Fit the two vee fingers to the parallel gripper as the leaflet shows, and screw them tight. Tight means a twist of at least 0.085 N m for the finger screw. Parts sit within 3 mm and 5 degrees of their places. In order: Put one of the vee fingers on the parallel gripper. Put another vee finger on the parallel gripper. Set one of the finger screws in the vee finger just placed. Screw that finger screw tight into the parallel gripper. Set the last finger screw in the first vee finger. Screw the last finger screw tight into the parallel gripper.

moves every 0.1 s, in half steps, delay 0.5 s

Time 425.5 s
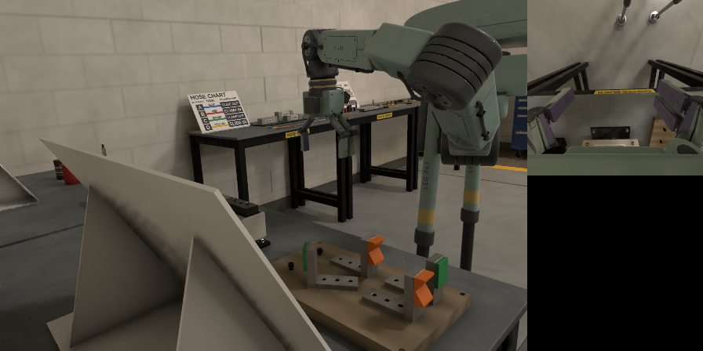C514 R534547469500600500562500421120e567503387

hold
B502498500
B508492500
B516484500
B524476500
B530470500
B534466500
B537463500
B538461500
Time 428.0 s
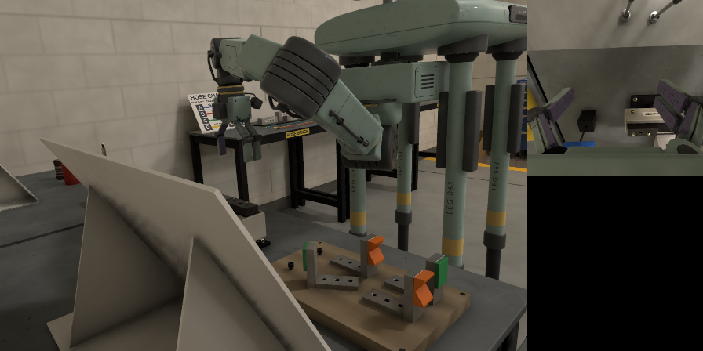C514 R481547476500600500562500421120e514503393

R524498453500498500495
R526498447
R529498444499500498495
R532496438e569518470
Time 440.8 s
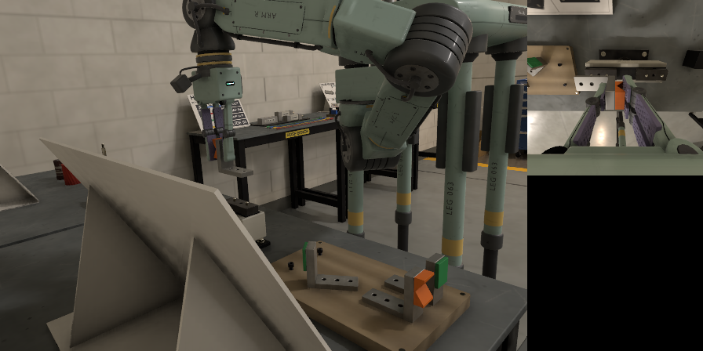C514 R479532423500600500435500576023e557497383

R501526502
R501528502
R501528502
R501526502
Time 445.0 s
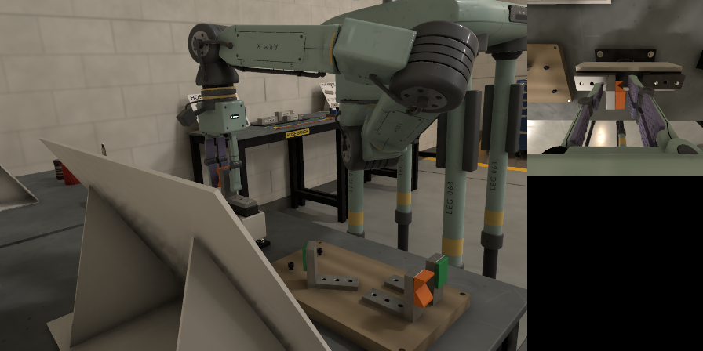C514 R480547424500600500435500576040e557502380

R500452500
R500456500
R500464500
R500480500
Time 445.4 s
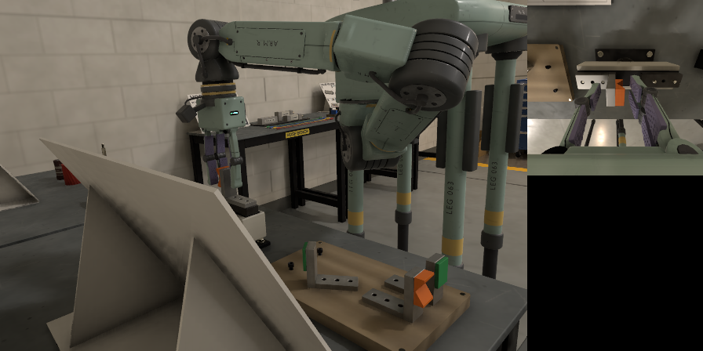C514 R480543423500600500435500576046e557501381

hold
hold
R507500491
R514498481
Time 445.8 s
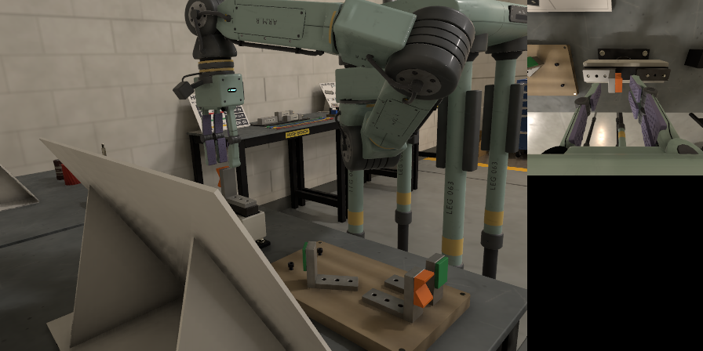C514 R480534424500600500435500576046e557498382

R522496473
R528496468
R532498461
R535498456
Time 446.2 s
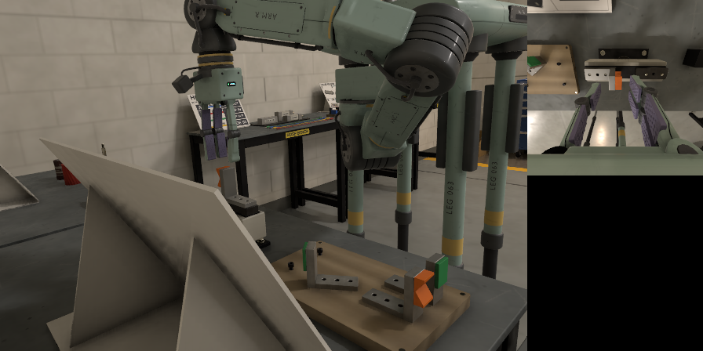C514 R480533423500600500435500576046e557497383

R541498449501498498500
R544498448
R549500443
R552504440e569506513
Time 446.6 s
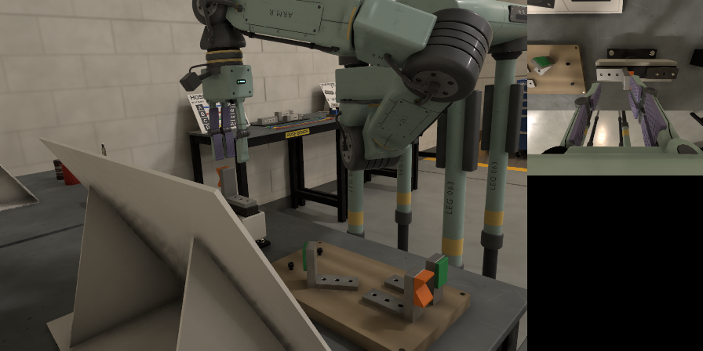C514 R486532416500600500435500576046e564500382

R553510438498498499500
R553514438e569504520
R555518437e570504524
R558520435e564512523
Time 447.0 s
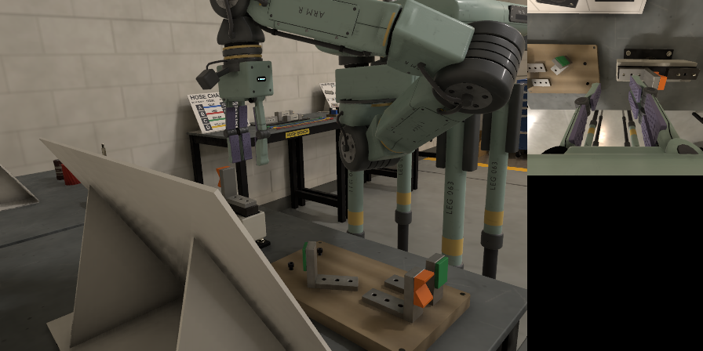C514 R494532406500600501435500576046e573504381

R555522437e562504530
R555524437
R557524437e551510525
R554522441500498500500e548498530
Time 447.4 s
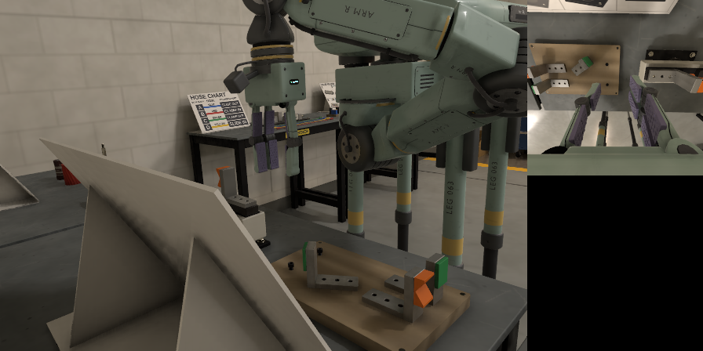C514 R506534392500600500434500575046e587506384

R554522443
R551522444
R546520447e526510518
R543518450e523486527
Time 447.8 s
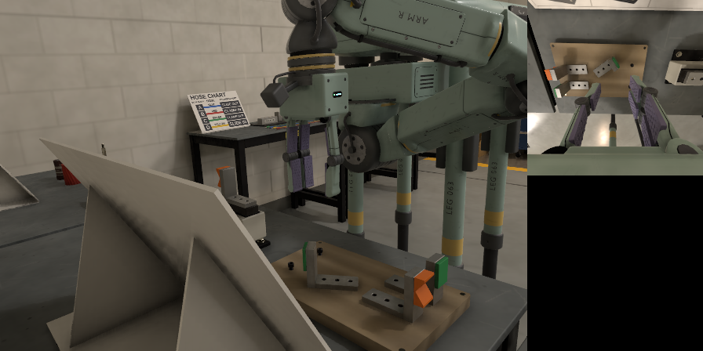C514 R518539379500600500434500575046e601508389

R542514454498498499500
R539514457
R534516462
R530514467
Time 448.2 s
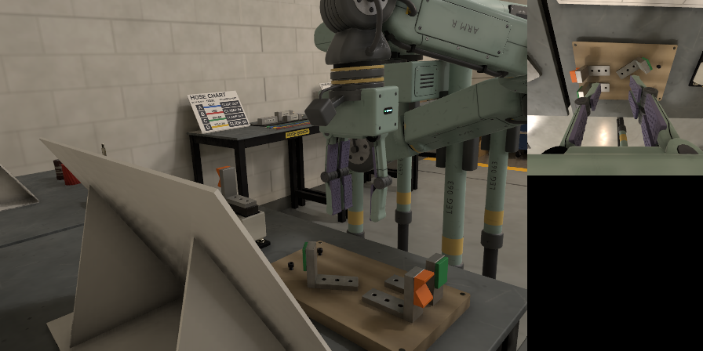C514 R530544366500600501433499575046e610511394

R524510474
R518508480
R509504490
hold
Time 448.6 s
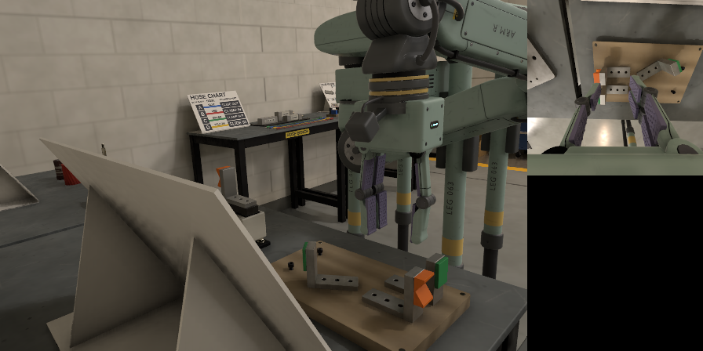C514 R539547356500600500433500574046e615511398

R500500500
hold
hold
R498506499
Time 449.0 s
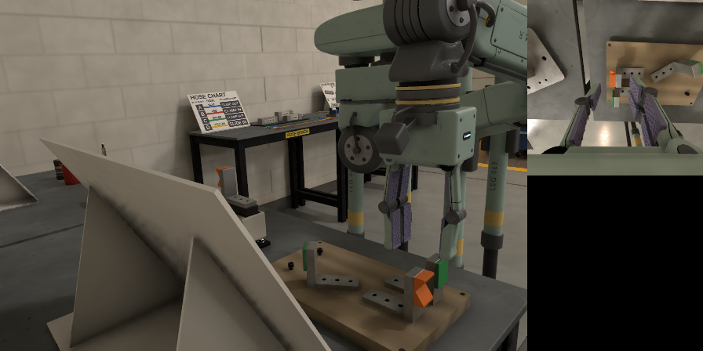C514 R544550351500600500433500574046e616514398

R498514501
R497522503
R499528502
R499532502
R499536502
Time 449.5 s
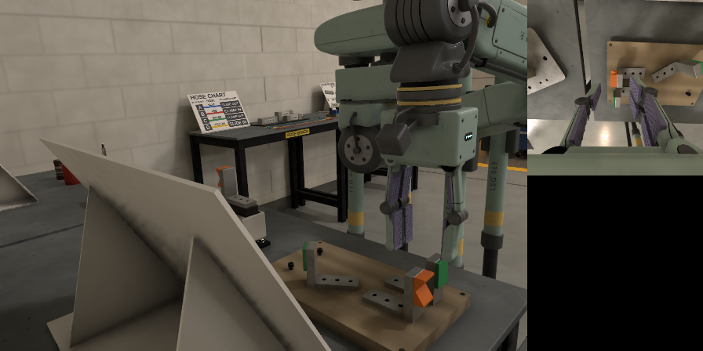C514 R544550351500600500433500574046e616514398

R500536500
R500534500500500500495
R500532500
R501530498500498500490
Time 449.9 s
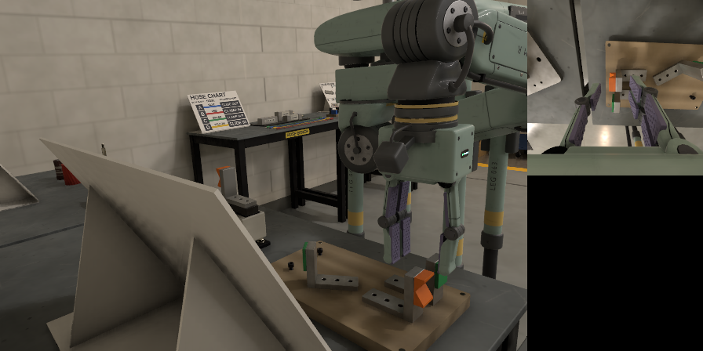C514 R543555351500600500433500574046e617516398

R501524498
R500518500500500500500
hold
hold
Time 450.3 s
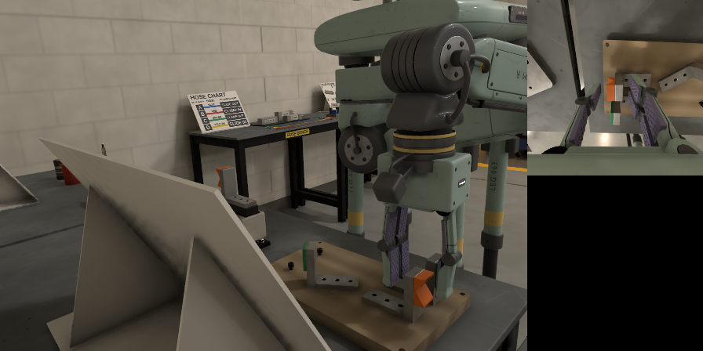C514 R543563351500600500433500574043e618519398

R500500500500500500475
hold
hold
hold
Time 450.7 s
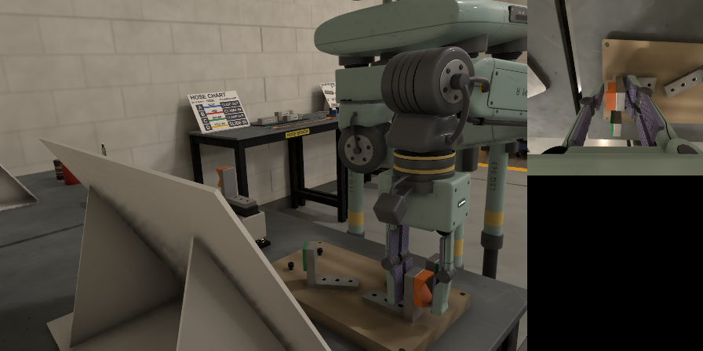C514 R543567351500600500432500574036e619522397

hold
hold
hold
hold
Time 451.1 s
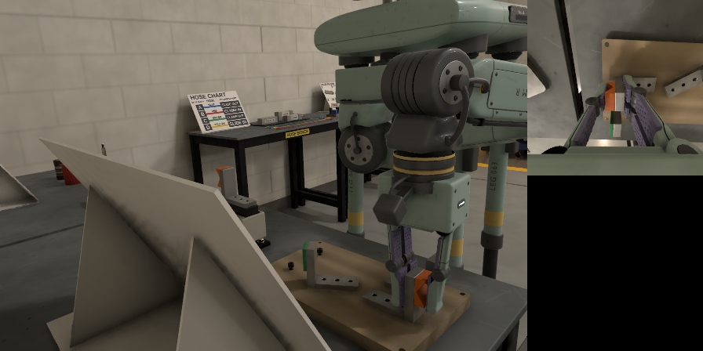C514 R543567351500600500432500574024e619522397

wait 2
R500492500
R500484500
R500476500
R500472500
R500466500
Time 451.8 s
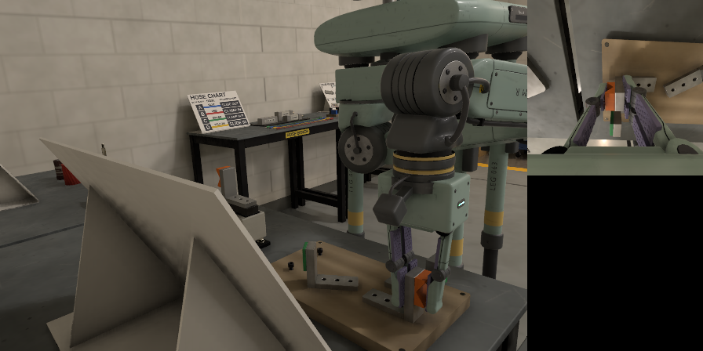C514 R543567351500600500432500574023e619522397

R499462502
R499458502500502500500
R497458503
R494456507
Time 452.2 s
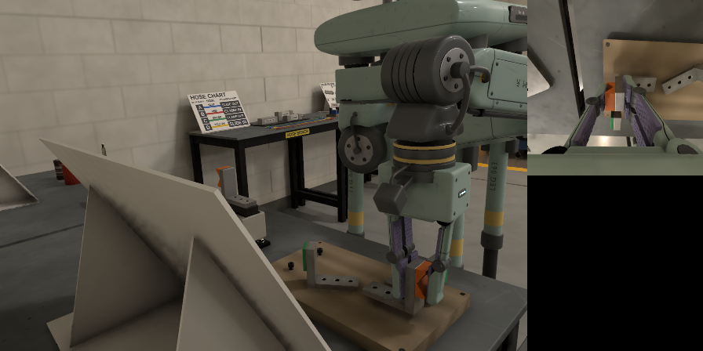C514 R543563351500600500432500574023e619520398

R488452511
R483452516
R477452523
R472458532
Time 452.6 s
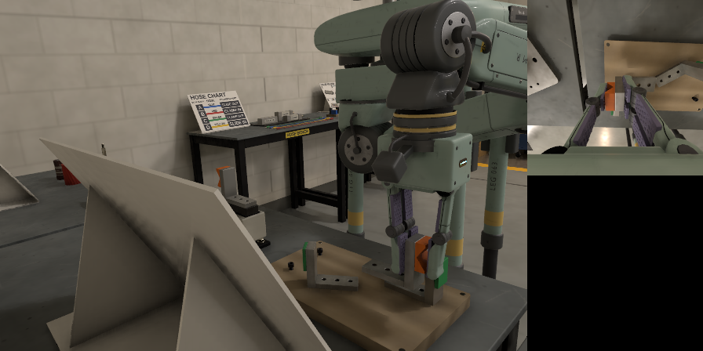C514 R543555352500600500433500574023e618517398

R469464537
R465468542
R462472545e482486491
R459476551e478498481
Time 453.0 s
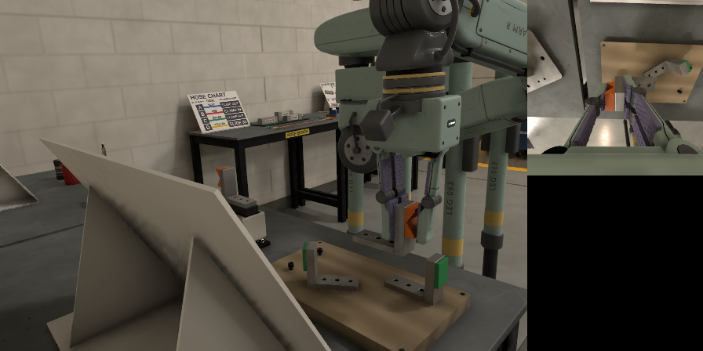C514 R540544355500600500433500574023e614510398

R457478550
R454480551e470496481
R453478555e465500477
R454482553500502500500e463500475
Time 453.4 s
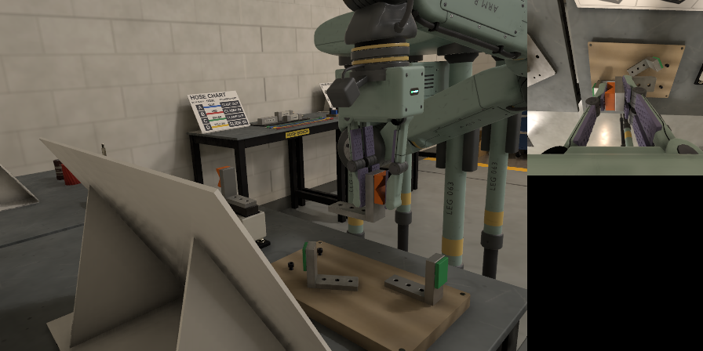C514 R532537364500600500433501574023e611505397

R453484555e460500474
R452488557
R451490555e455494481
R451490557502500501500
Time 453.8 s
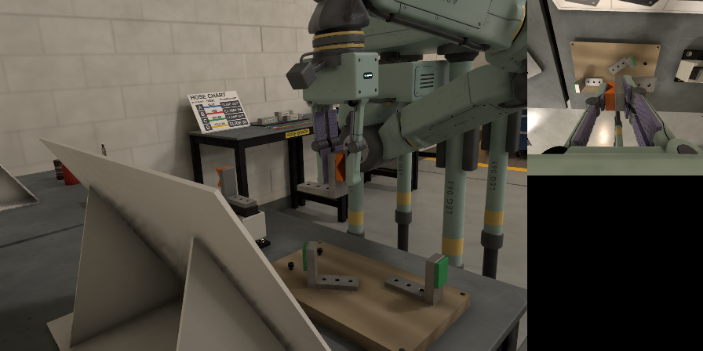C514 R523533374500600500433501574023e606504394

R451492555e454484487
R451492557e446488485
R451492555
R449494554e441490487
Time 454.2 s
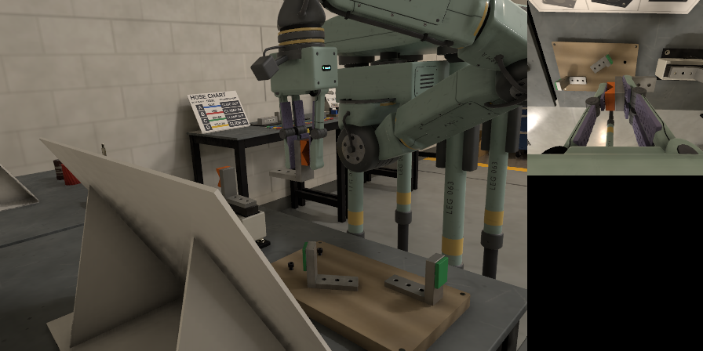C514 R513530386501600499434501575023e598503390

R451494555
R452496553
R452496551500502500500
R454496551e442486498
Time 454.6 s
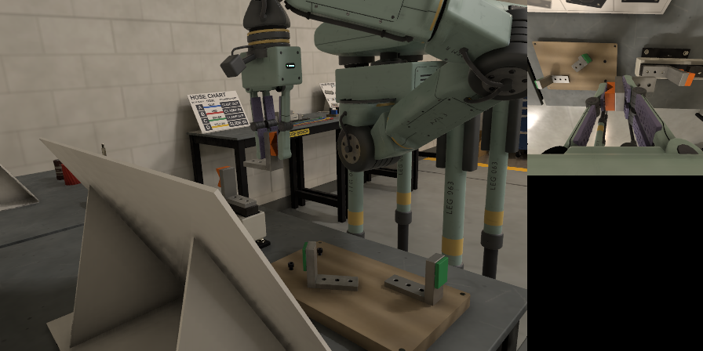C514 R502528398501600500434501575023e587500386

R457498550e435504488
R456500546
R458502544e445496503
R461504543e439512495
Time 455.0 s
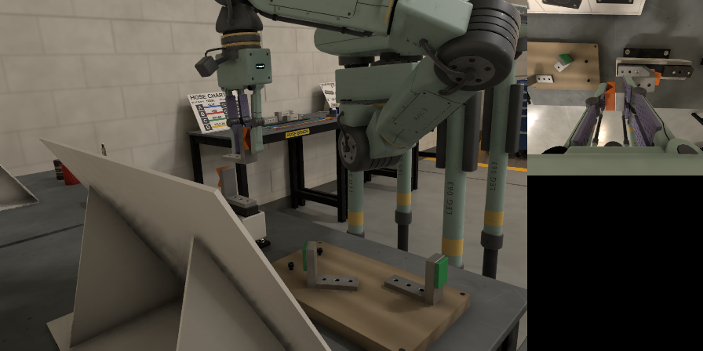C514 R491527410501600500434501575023e574496385

R461506541e439514495
R462512539
R467518536
R478526527501502502500e466520495
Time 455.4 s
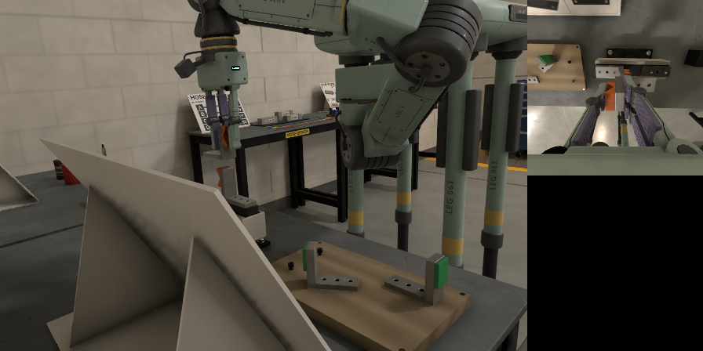C514 R482527421501600500434501575023e560494385

R490536514e470542481
R495540505
R497536503
R499532502
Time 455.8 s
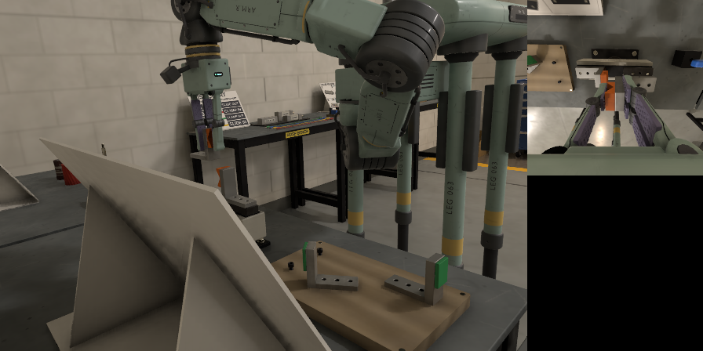C514 R473529430501600500434501575023e548495385

R501528498
R501524498
R500518500
R502510501
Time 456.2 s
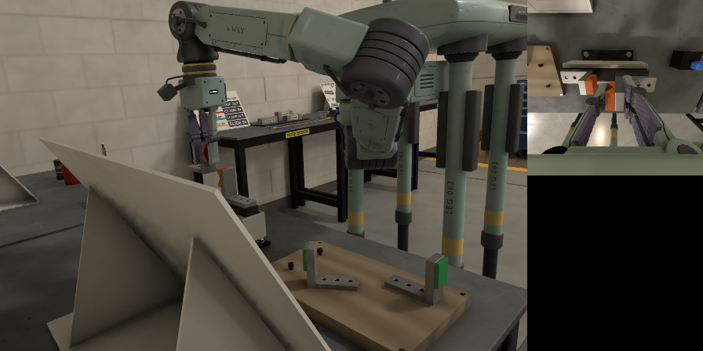C514 R471537433500600500435500576023e542500383

hold
hold
hold
R499500502e494506498
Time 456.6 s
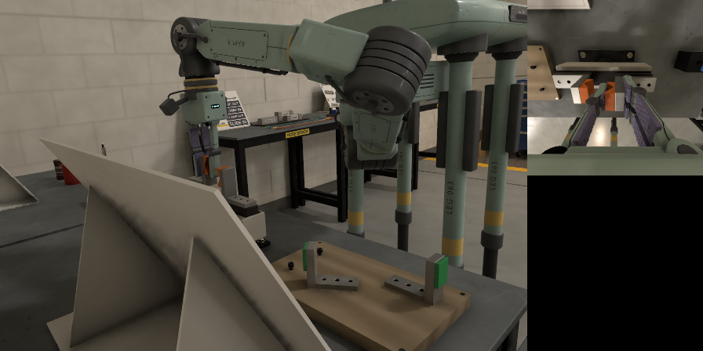C514 R471543433500600500435500576023e542503381

R499502502
R499504502
R501504502
R501504502
R499506502
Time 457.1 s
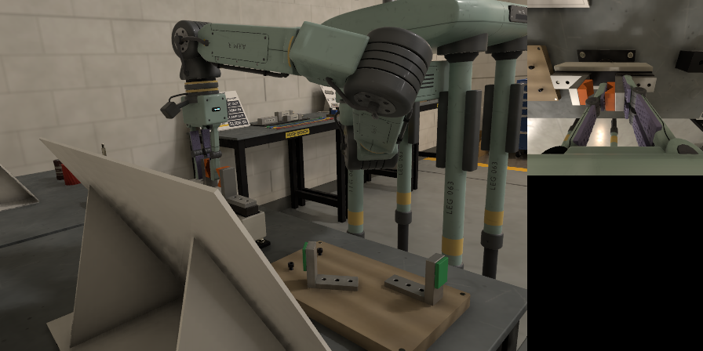C514 R471543433500600500435500576023e542503381

hold
R500504500
R500504500
R500504500
